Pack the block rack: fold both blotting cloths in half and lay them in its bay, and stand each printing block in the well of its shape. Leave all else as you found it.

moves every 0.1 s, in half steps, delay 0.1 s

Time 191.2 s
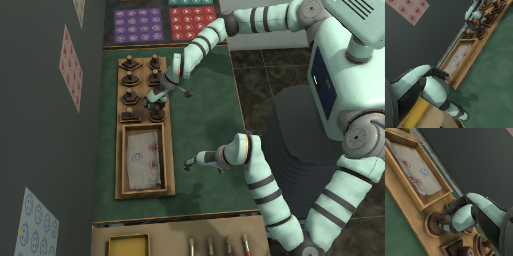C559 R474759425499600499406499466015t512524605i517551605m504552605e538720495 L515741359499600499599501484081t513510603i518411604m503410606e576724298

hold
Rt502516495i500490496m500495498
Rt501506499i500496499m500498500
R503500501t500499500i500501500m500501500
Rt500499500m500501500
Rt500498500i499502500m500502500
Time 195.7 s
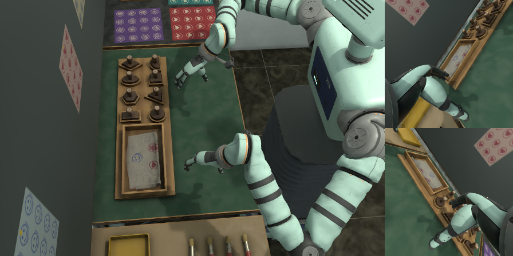C559 R505737439499600499406499466080t513489603i518589604m503590606e547708518 L515741359499600499599501484081t513510603i518411604m503410606e576724298

hold
hold
hold
hold
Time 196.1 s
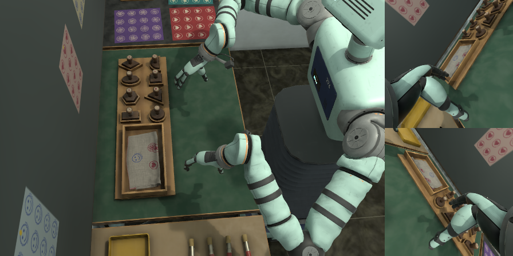C559 R505737439499600500406499466080t513489603i518589604m503590606e547708518 L515740359499600499599501484081t513510603i518411604m503410606e576724298

hold
hold
hold
hold
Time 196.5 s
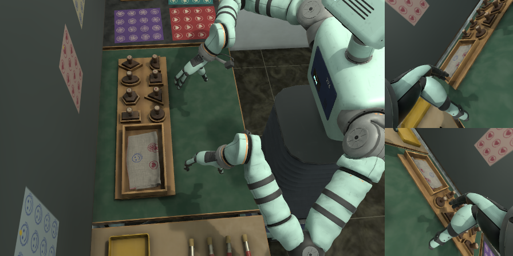C559 R505737439499600500406499466080t513489603i518589604m503590606e547708518 L515740359499600499599501484081t513510603i518411604m503410606e576724298

done
